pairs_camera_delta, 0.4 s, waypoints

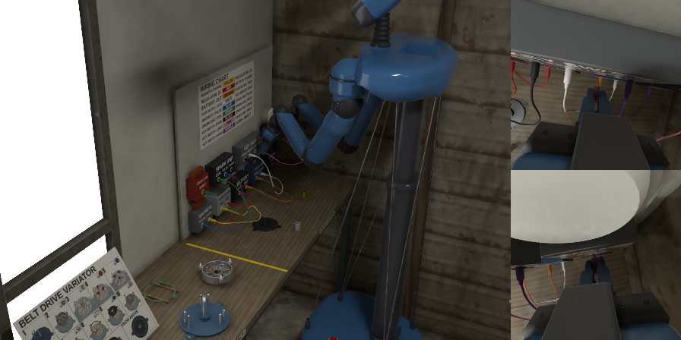R 113 -170 2933, -45 71 55, 43 -37 82, 10. L 38 -90 2755, -36 77 53, 43 -37 83, 10. Base. Camera 1256, 1 -91 -41

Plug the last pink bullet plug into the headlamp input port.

R: position x=-4 y=-2 z=+2 rotation rx=+0.2 ry=+0.0 rz=+0.2 grip=-10 | L: position x=+0 y=+0 z=+0 grip=-10 | base forward=+0 left=+0 turn_left=+0.0
